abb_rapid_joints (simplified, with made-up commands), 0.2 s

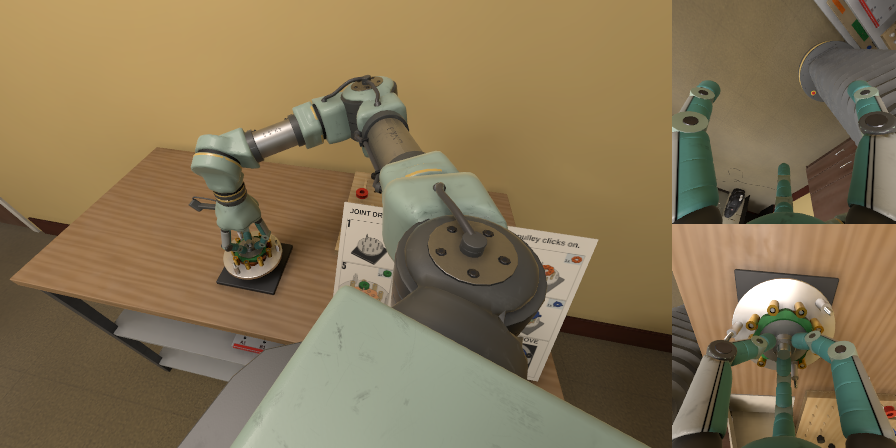R joints 84 57 -99 107 -125 93 -61, 461 -316 91, 0 0 -100, -10 -100 0, 22, tips 0 -19 146, 16 9 146, -16 9 146. L joints 112 60 -74 122 -120 147 -80, 346 292 384, 0 0 -100, 0 -100 0, 142, tips 0 82 147, 71 -41 147, -71 -41 147. Torso joints 443. Base. Head -58 48. Camera 67 -67 627, 35 -57 -74, -85 -53 0
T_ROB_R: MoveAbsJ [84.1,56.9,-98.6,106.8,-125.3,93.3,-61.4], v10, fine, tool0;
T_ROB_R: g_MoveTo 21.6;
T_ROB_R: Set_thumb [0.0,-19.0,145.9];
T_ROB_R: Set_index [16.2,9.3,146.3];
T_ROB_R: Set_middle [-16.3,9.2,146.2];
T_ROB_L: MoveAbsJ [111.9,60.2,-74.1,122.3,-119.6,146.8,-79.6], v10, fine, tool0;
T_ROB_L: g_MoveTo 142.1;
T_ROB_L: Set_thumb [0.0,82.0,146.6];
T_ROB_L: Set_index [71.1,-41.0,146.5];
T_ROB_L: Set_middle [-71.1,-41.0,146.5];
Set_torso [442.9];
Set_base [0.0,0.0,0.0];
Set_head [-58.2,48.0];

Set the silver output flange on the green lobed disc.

T_ROB_R: MoveAbsJ [84.1,56.9,-98.6,106.7,-125.3,93.3,-61.4], v10, fine, tool0;
T_ROB_R: g_MoveTo 24.9;
T_ROB_R: Set_thumb [0.0,-21.3,146.1];
T_ROB_R: Set_index [18.0,10.5,146.4];
T_ROB_R: Set_middle [-18.0,10.4,146.3];
Set_head [-58.1,48.0];
